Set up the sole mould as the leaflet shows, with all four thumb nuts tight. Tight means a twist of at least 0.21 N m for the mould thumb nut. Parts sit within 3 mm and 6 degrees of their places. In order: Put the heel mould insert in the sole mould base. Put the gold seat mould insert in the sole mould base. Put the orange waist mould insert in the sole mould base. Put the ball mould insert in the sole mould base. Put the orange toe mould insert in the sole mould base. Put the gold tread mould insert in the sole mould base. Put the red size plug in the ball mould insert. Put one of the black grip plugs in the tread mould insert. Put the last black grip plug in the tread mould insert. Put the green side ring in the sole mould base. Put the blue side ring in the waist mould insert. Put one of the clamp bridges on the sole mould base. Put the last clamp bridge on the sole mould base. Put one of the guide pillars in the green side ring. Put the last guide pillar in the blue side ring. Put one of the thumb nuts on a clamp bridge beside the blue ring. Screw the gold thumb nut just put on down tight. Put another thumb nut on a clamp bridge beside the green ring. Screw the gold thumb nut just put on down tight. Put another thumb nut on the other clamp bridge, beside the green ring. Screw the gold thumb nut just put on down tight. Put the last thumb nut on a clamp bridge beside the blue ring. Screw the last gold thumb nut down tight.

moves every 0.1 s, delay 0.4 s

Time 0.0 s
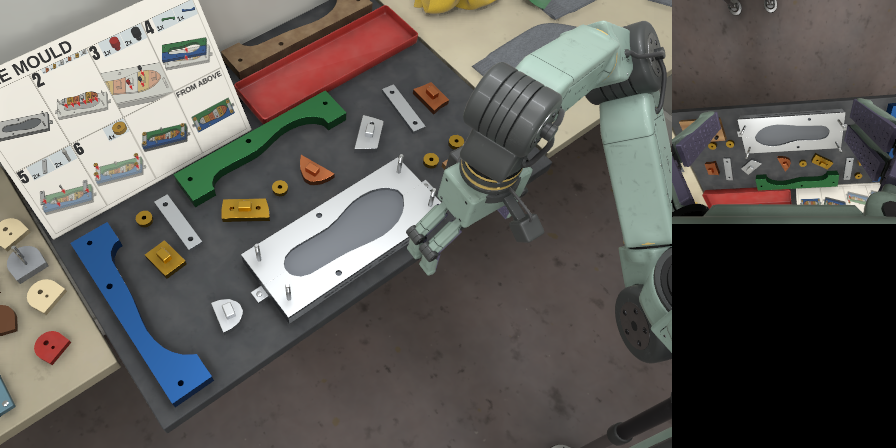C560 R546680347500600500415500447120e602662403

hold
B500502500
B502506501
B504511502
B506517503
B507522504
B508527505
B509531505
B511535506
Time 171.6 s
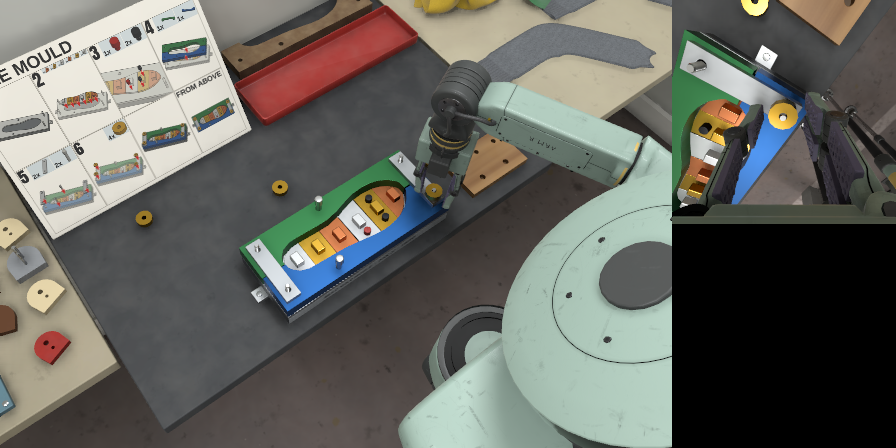C560 R550737402500600500592500462043e626681352

R500480510500476500500
R501489515500464500500
R502498518500457500500
R502503520500453499500e495515516
R502507520500452499500e495511513
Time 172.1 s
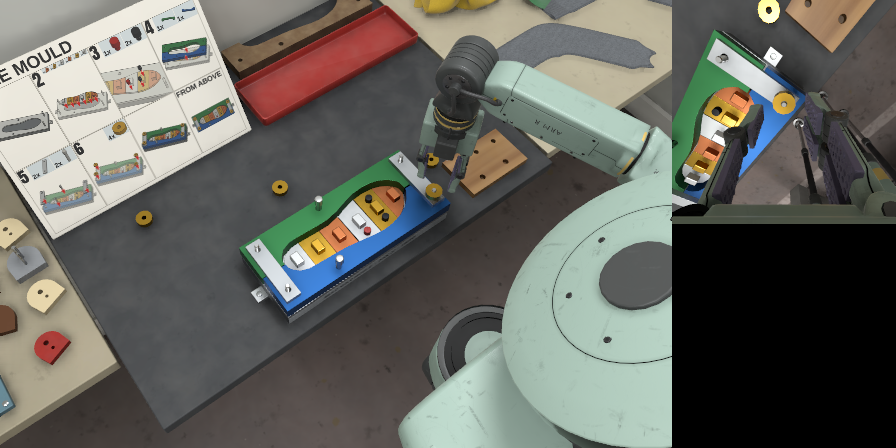C560 R550725403500600500597500475044e624678352

R501509519500452500500e495503508
R502512520501451500500e496504507
R501513520501451500500e496509509
R501515520500452500500e496506508
R502517519500452500500e496509509
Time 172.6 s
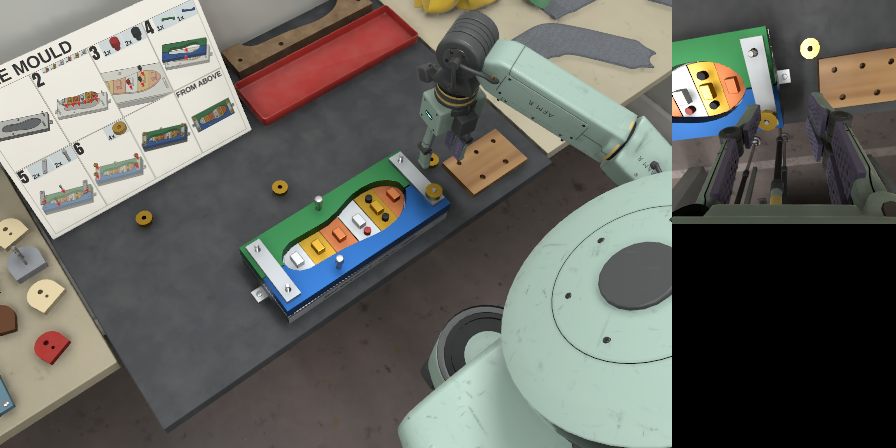C560 R551725413500600499584500554049e622686361

R502519518501455500500e497515510
R501522517501459500500e498509506
R501522515501465500500e498505504
R501521511500472500500e499508504
R501518506500483500500
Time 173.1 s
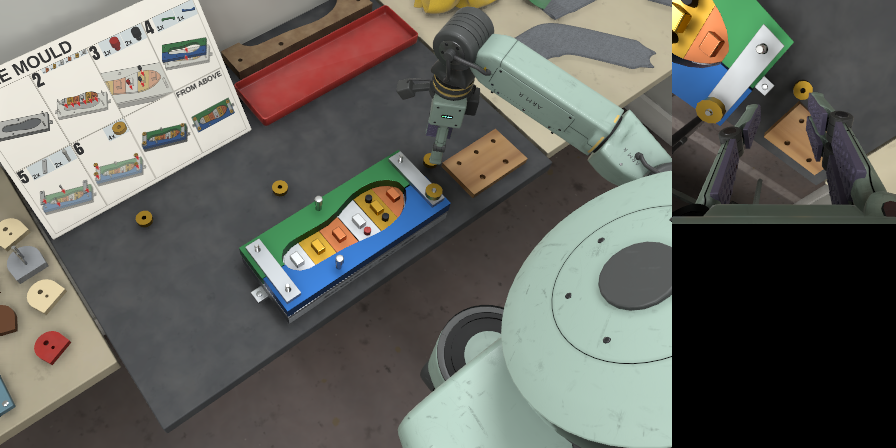C560 R553733424500600499509501600049e620689366

R500514503501491500500
R500507501
R500502500500499500500
hold
hold
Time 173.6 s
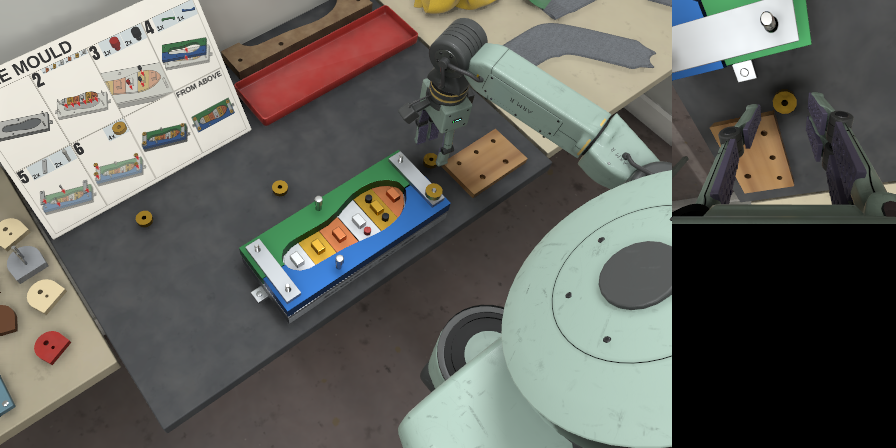C560 R553744430500600499459501591049e619695369

R499507500500499500500
R499513499501498500500
R499516499
R501514499500500500500
R501511500
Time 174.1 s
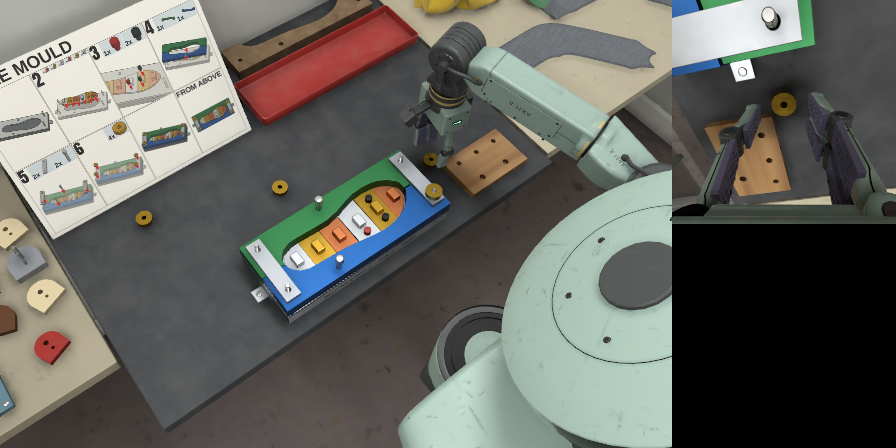C560 R553746430500600500457500590049e619696369

R500506500500500500466
R500503500
hold
hold
hold
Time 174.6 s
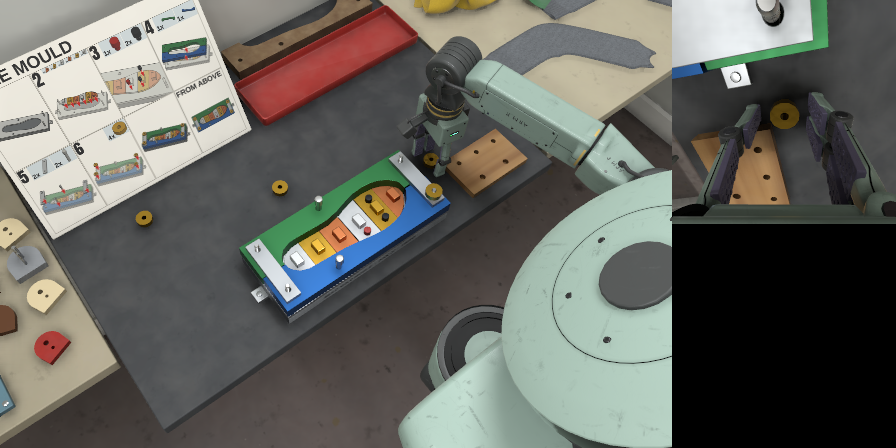C560 R553752430500600500456500590049e620699369

hold
hold
hold
R500499500
R500494500
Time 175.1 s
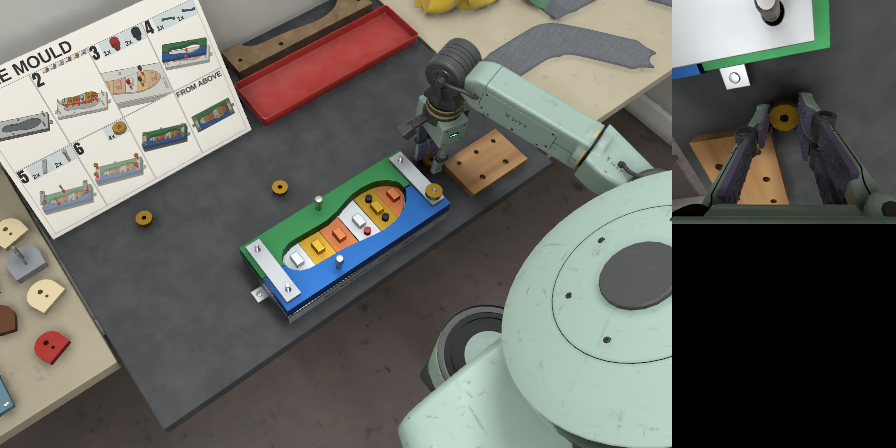C560 R553753430500600500456500590028e620700369

R500488501
R499482500
R499479500
R500481500
R500487500
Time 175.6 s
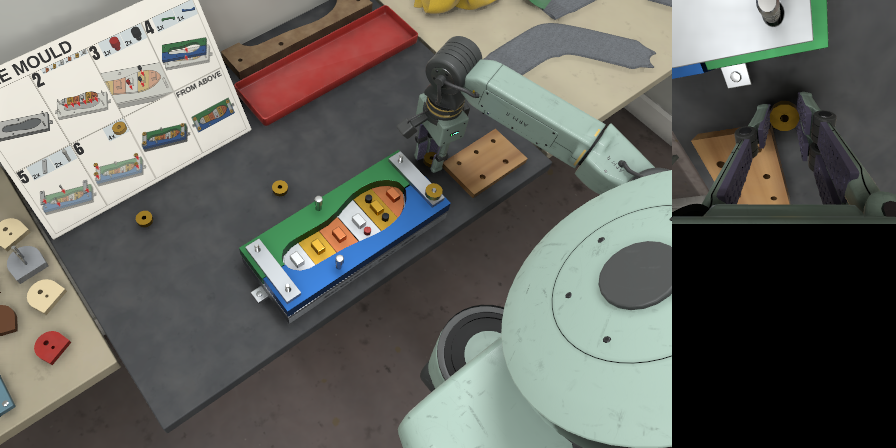C560 R553752430500600500456500590027e620699369

R500493500
hold
hold
R499490498500494500500
R497480496500485500500
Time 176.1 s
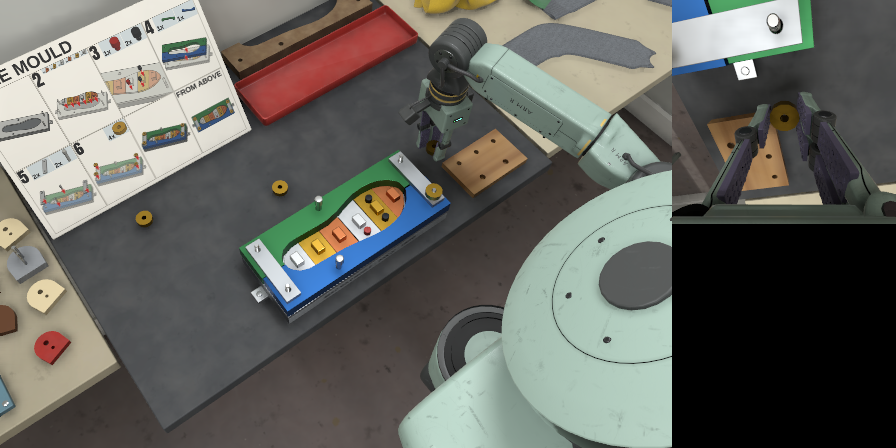C560 R553743430500600500456500590027e619695369

R492475494500472500500
R488478492500461500500e493485501
R485481492500453500500e492485502
R485484491500450500500e492495506
R485488491499449500500e493492504
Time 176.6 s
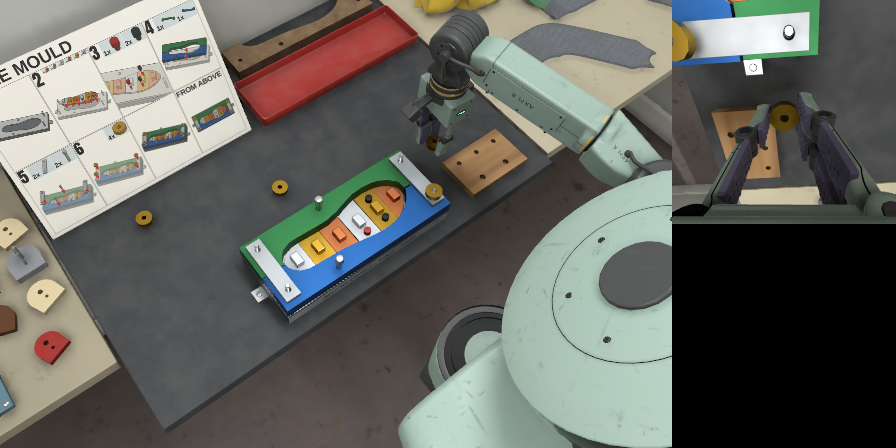C560 R552737429500600500442500582027e618693369

R485493490499450499500e493493504
R485495490500450500500e494501506
R486498492500454500500
R488502494500462500500
R491505494500470500500
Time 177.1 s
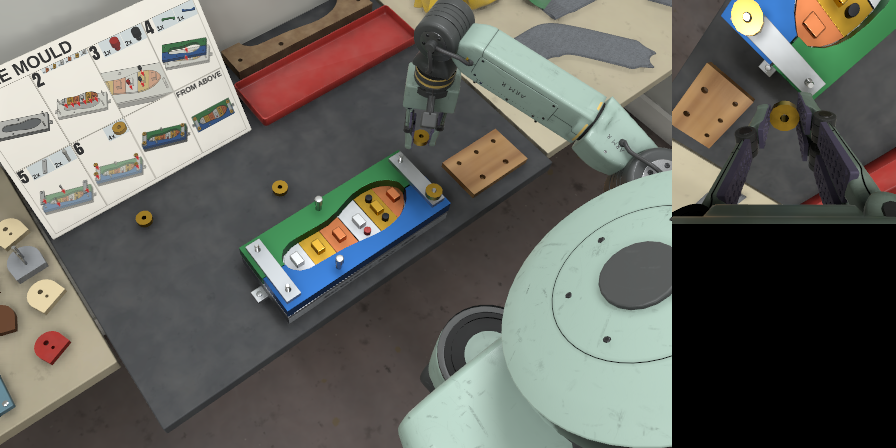C560 R545729425500600500401500516027e615688371

R494508495500479500500
R496509497500488500500
R498507499
hold
R500499500500500500500
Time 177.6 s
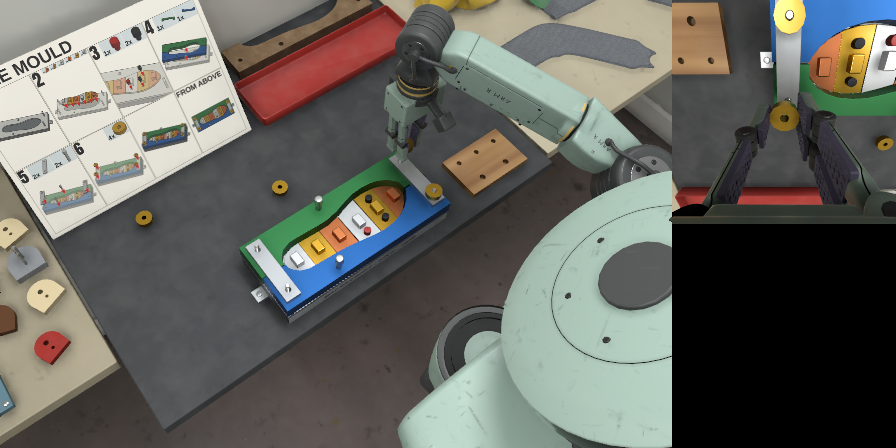C560 R537729420500600500421500438027e612691374

hold
R500500500
R500502500
R501504500
R501504500
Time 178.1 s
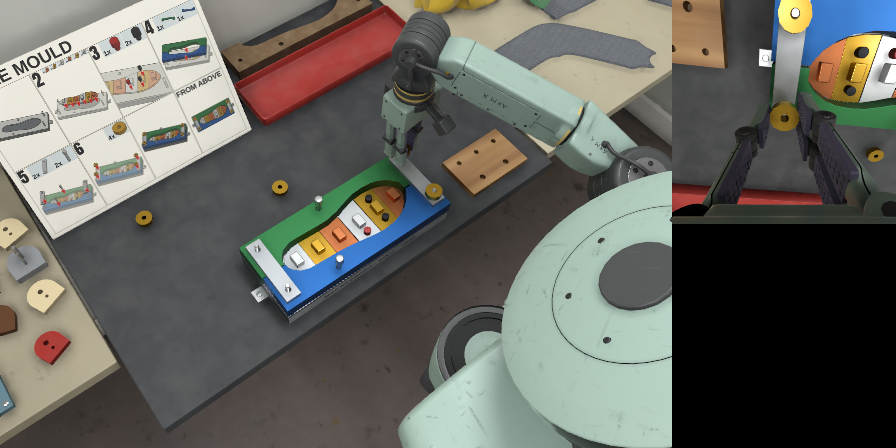C560 R537731420500600500426500433027e612693375

R500503500
hold
R499502500
R500502500
R500502500
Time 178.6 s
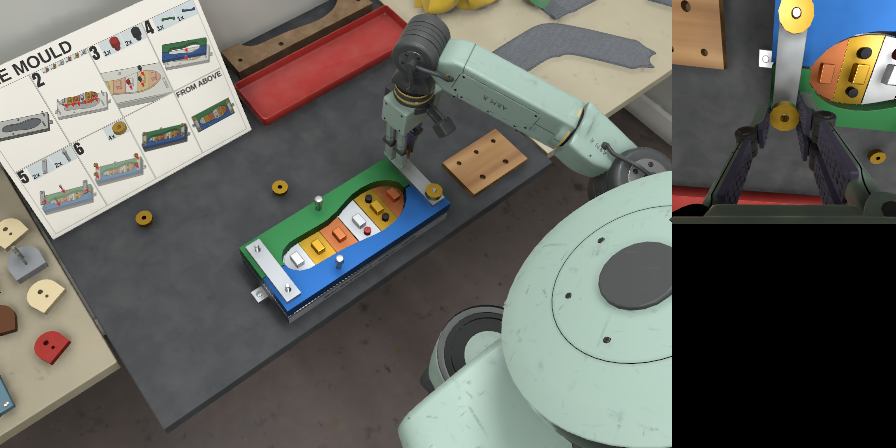C560 R537733420500600500426500433027e612694375

hold
hold
hold
R500504500
R500508500500504500500
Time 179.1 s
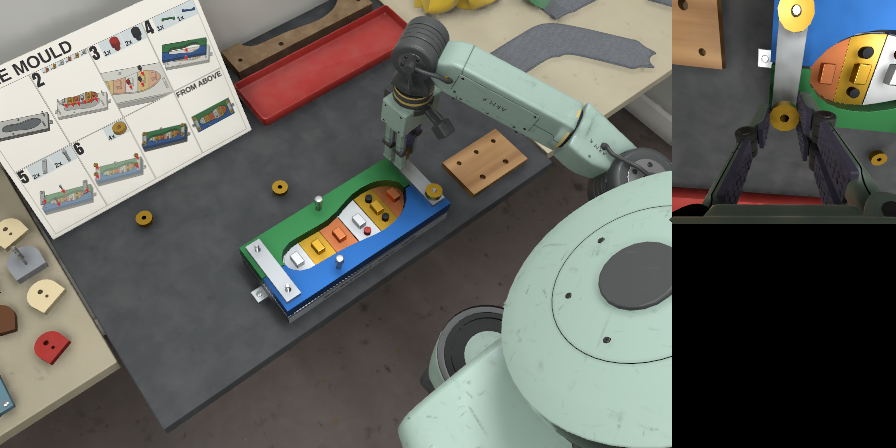C560 R537734420500600500426500433027e612694375

R500507499500524500500
R500503499500546500500
R500501500500556500500
R500500500500557500500
R500499500500558500500e500479492
R499499500500559500500
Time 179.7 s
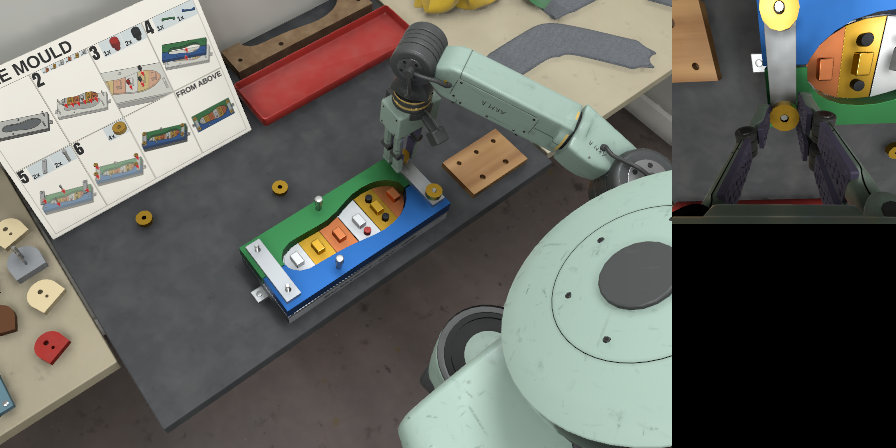C560 R537736420500600500417500444027e613695375

R499499500500558500500
R499499501500558500500e499490496
R500499501500559500500e499496499
R500499501501559500500e499496499
R500499501501559500500e500499500
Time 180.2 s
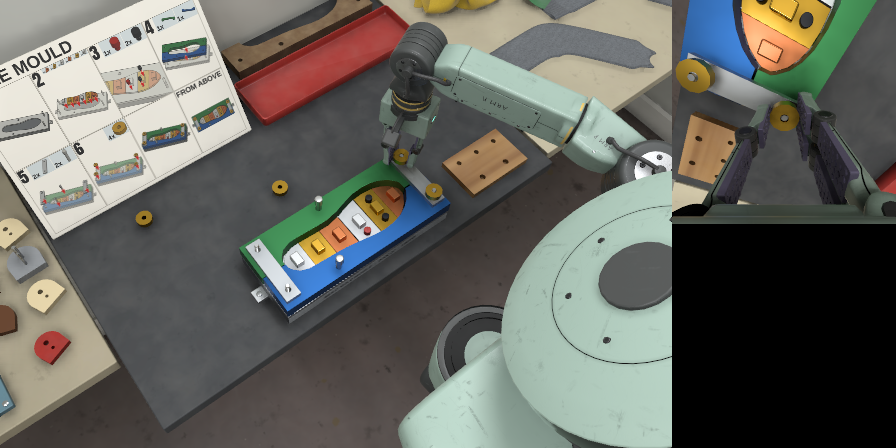C560 R536736420500600500411500546027e612685372

R500499501500557500500e500500500
R500499501500559500500e499501501
R500499501500558500500e500500500
R500499501500559500500e500502501
R500499501500557500500
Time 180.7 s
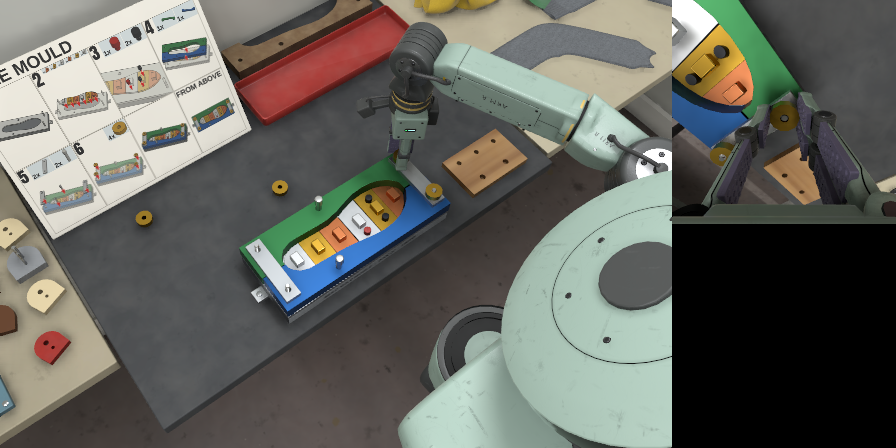C560 R536736420500600500500500600027e612682371

R501499501500559500500e500500500
R501499501500558500500e500500500
R501499501500558500500e501504501
R501500500500558500500
R501500500500558500500e500500500
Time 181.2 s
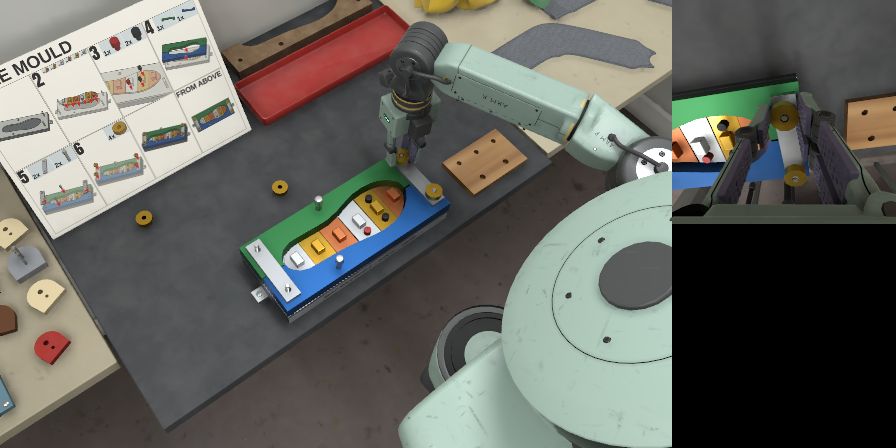C560 R536736420500600500593500536027e612681370

R501500500500559499500e500500500
R501499500500558500500e501504501
R501499500500558500500e500499499
R501499500500559500500
R501499500500550500515e498489496
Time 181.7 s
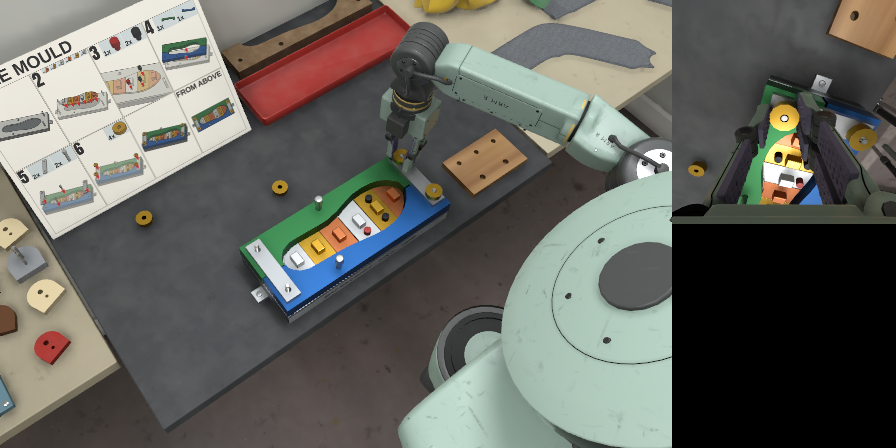C560 R537737420500600500575500433027e612682370

R500498500500510500513e500505503
R499497500500465500500
R499497499500444500500
R499500500500441499500
R499501500500440499500
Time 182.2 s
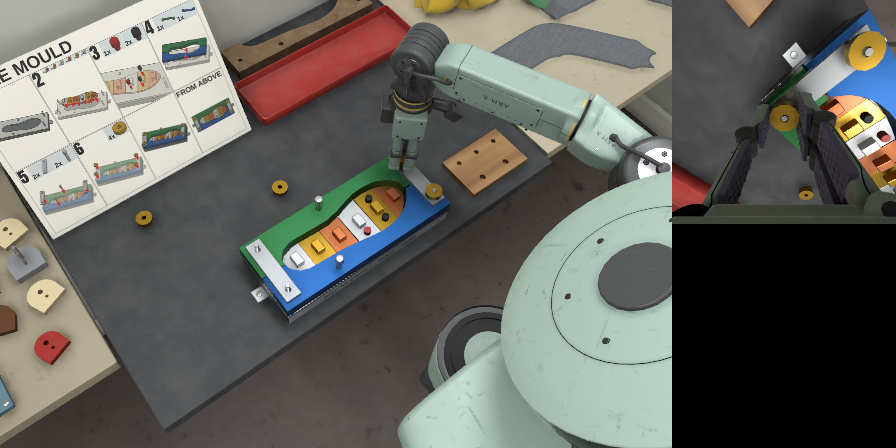C560 R537737420500600500489500401029e612680369

R500500499500440500500
R501500499500441500500e501506501
R500500500500441500500
R500500500500441500500e500502501
R500500500500441500500e500497499
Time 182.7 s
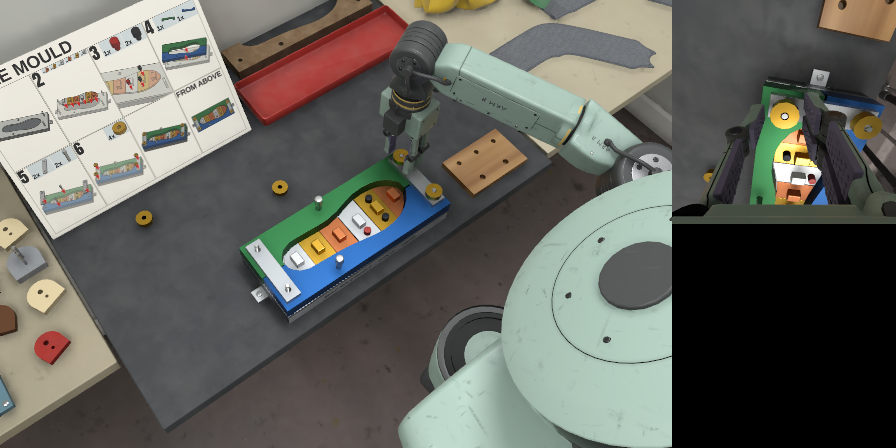C560 R536736420500600500579500439040e612689373

R500500500500441500500
R500500500500440500500e500497499
R500500500500441500500
R500499499500441500500e501499499
R500500500500441500500e500498499
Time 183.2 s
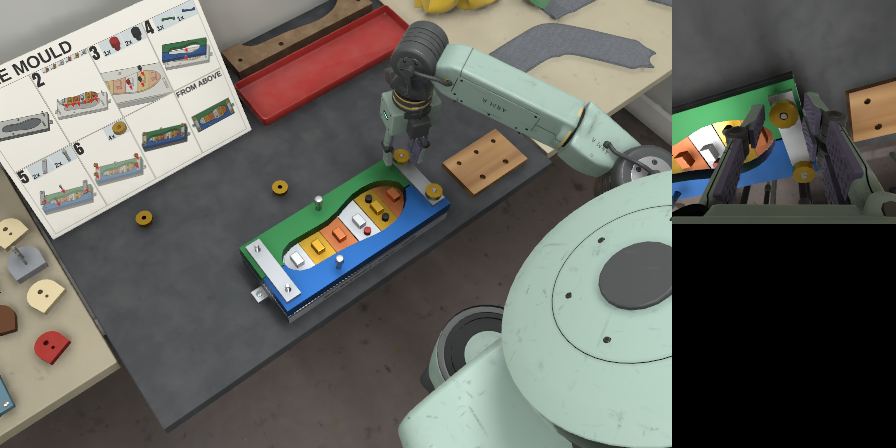C560 R536736420500600500594500534040e613691374

R500500501500441500500e500500500
R500500500500440500500e500497499
R500500500500440500500
R501500500500441500500e500500500
R500500500500441500500e500500500
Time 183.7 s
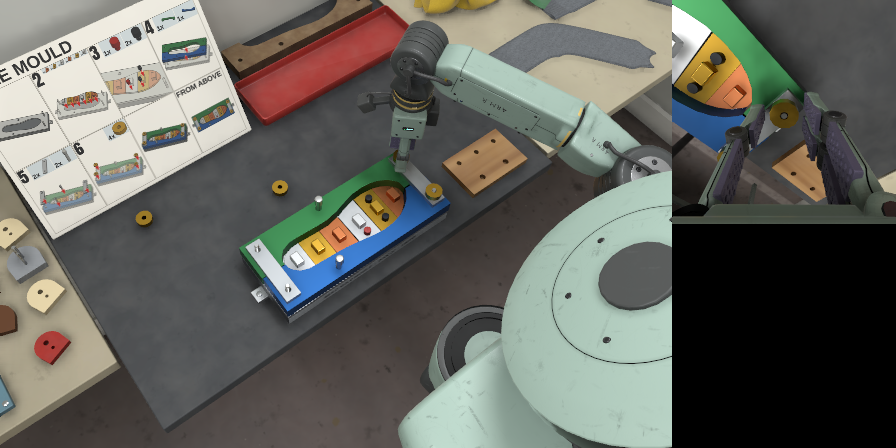C560 R536736420500600500511500599040e613691374

R500500500500440500500e500497499
R500500500500440500500e500497499
R500500500500441500500
R500500500500442500474e499507503
R499501500500439500500
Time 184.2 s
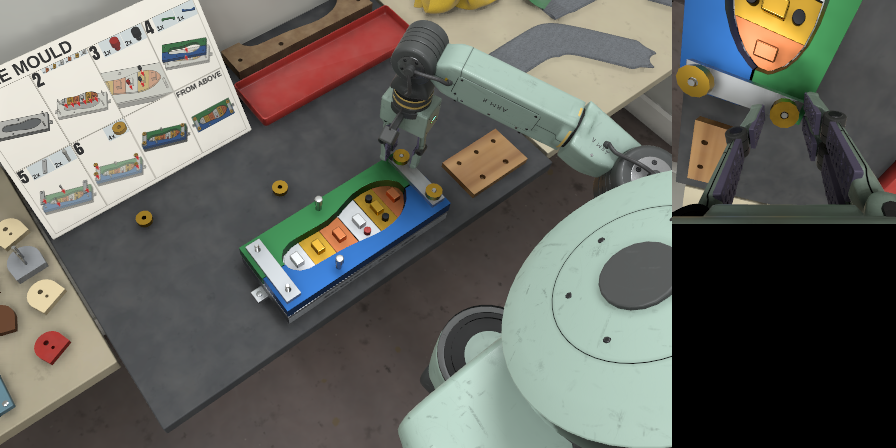C560 R537736420500600500415500553040e613691374

R500500500501444500500e499510504
R500500500501465500500
R500500500500488500500
R499500500
hold
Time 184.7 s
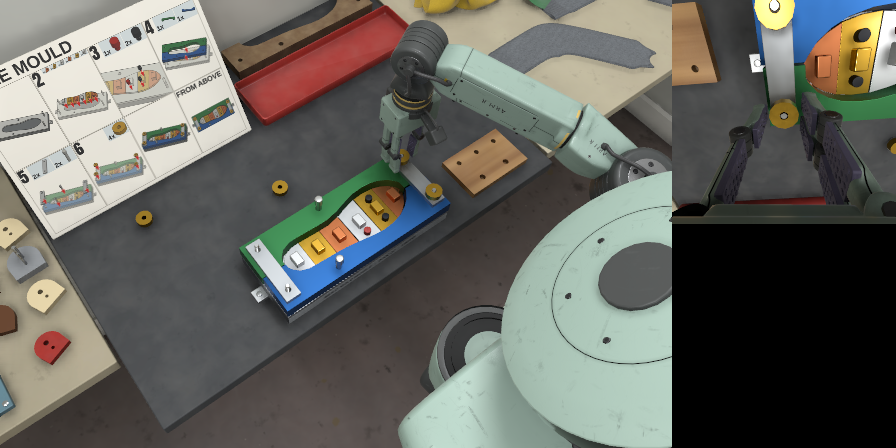C560 R536736420500600500421500438032e612694375

hold
hold
R499501500500525500500
R499501500500550500500
R499501500500560500500
R499501501500560500500
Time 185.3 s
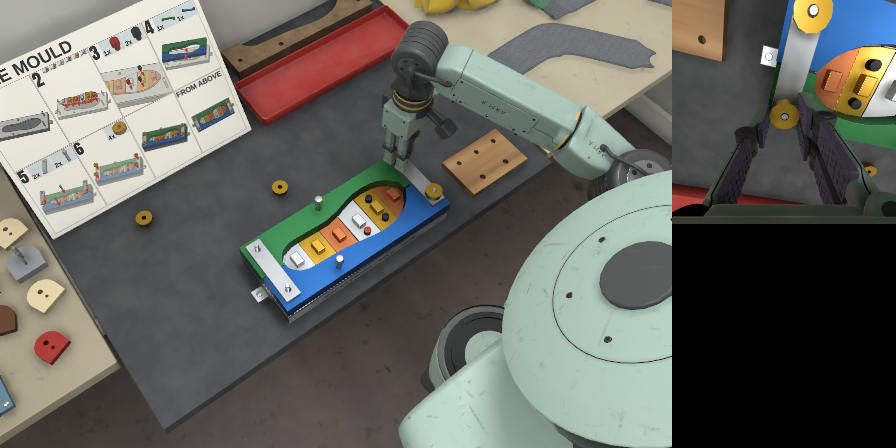C560 R537736420500600500436500424028e612695375

R499501501500561500500e499479492
R499501501501559500500
R499501501501560500500
R499501501500561500500e500493497
R500501501500560500500e500497499
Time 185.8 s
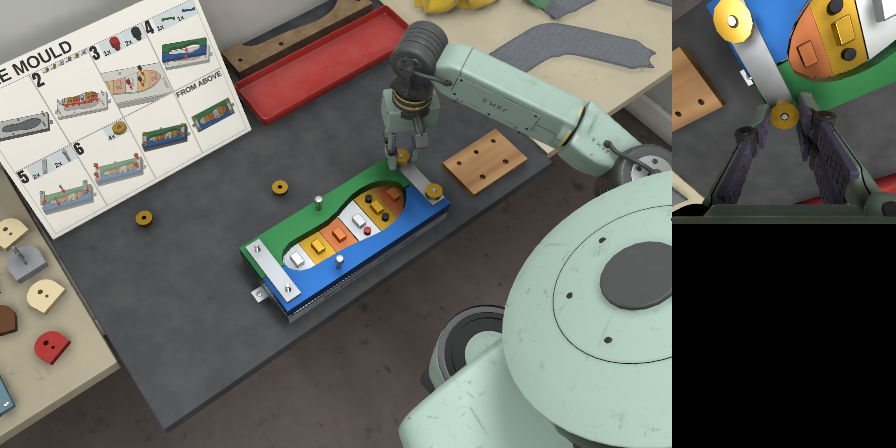C560 R537736420500600500402500483028e612689374

R500501501500560500500e500499500
R500501501501561500500e500498499
R500501501500559500500e501501500
R501501501500560500500e500500500
R501502501500558500500e501502500
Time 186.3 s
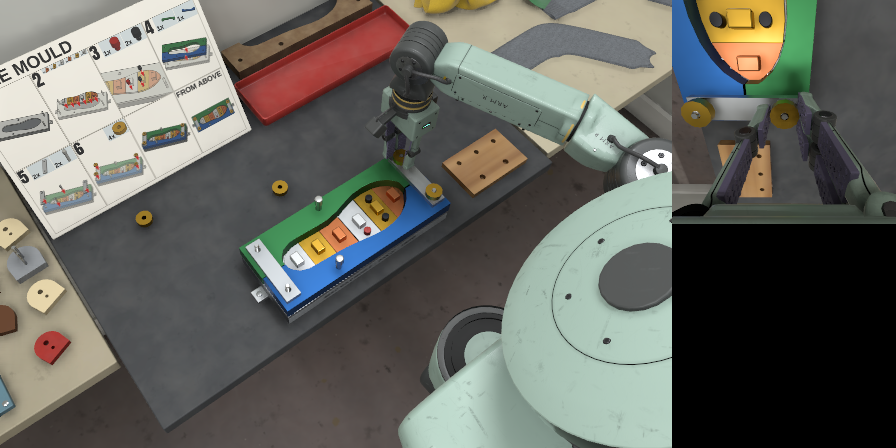C560 R536736420500600500440500580028e612682371

R501502500500559500500e500501500
R501502500500560500500e501502500
R501501500500560500500e500501500
R501501500500559500500e499497499
R501501500500559500500e500500500
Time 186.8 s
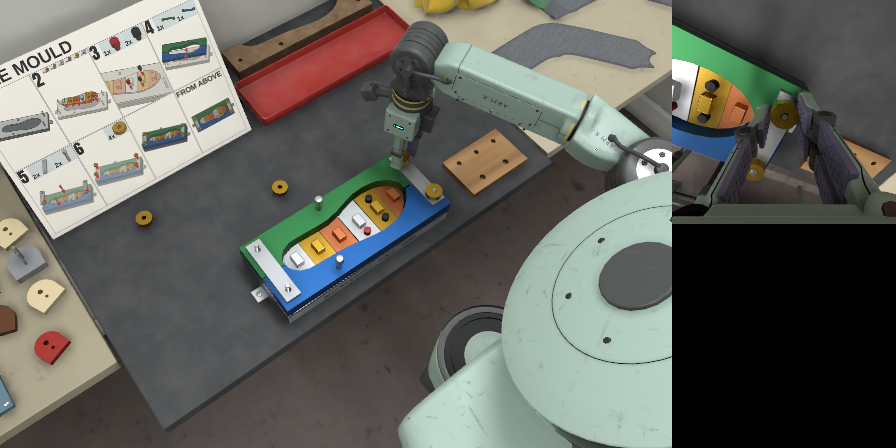C560 R536736420500600500556500583028e612682371

R501501500500559500500e500500500
R501501500499558500500e500502501
R501501500499559500500e500500500
R500501500500559500500e500502501
R500501500500560500500
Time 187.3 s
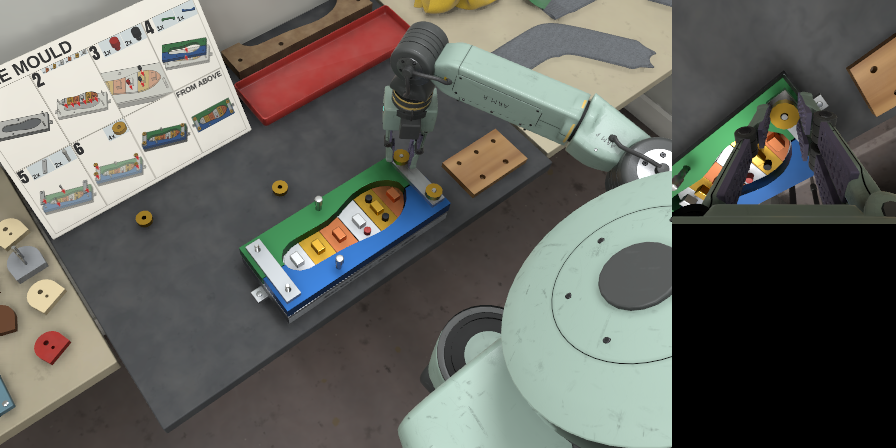C560 R536736420500600501599500485028e612682370

R500501500500558500500e498488496
R500501500500551500514e500499500
R500500500500511500512
R499500500500466500500e502519507
R500499500500444500500
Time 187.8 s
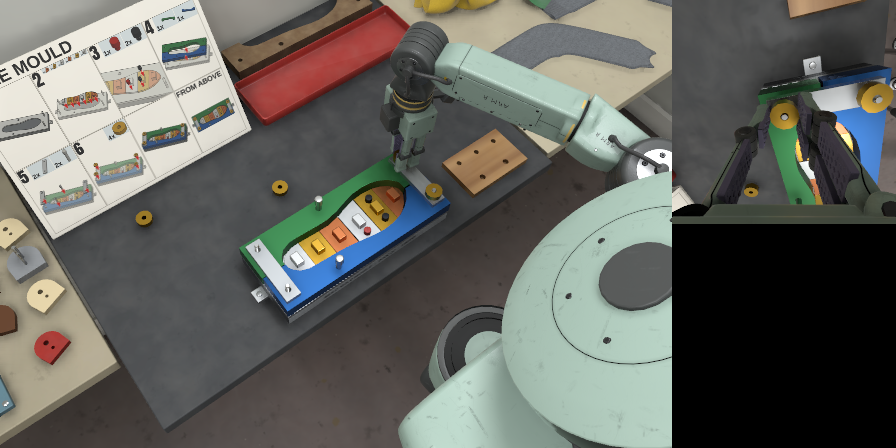C560 R537736420500600500531500405028e612681370

R500500499500441500500
R500500500500442499500
R499500500500440500500
R500500500500440500500e500505502
R500500500500441500500
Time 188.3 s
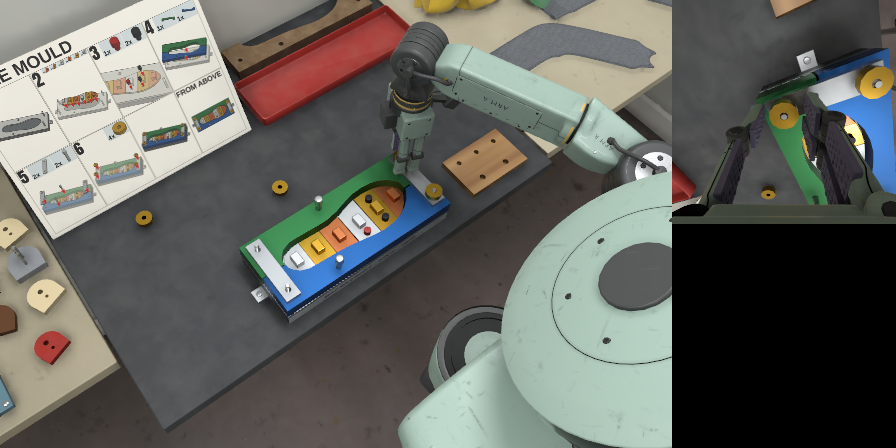C560 R537736420500600500537500407040e613686372

R500500500500440500500e500497499
R500500500500440500500e500497499
R500500500501440500500e500498499
R500500500500439500500e500497499
R500500500500441500500
